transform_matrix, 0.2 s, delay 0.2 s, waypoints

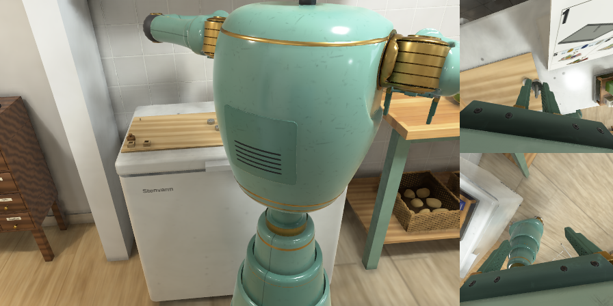R 354 -210 200, 0 0 -100, 0 -100 0, 110. L 382 506 194, -1 0 -100, 19 -98 0, 21. Base. Camera -722 -341 673, 68 51 -52, 58 -81 -4
right matrix: 1.000 0.000 0.000 0.354 0.000 -1.000 -0.001 -0.210 0.000 0.001 -1.000 0.200; gripper: 0.110
left matrix: 0.981 0.194 -0.008 0.382 0.194 -0.981 -0.001 0.506 -0.008 -0.001 -1.000 0.194; gripper: 0.021
base: 0.000 0.000 0.000

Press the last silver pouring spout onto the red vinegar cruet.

right matrix: 1.000 0.000 0.000 0.354 0.000 -1.000 0.001 -0.210 0.000 -0.001 -1.000 0.200
left matrix: 0.994 0.107 0.000 0.458 0.107 -0.994 0.001 0.400 0.000 -0.001 -1.000 0.194; gripper: 0.000
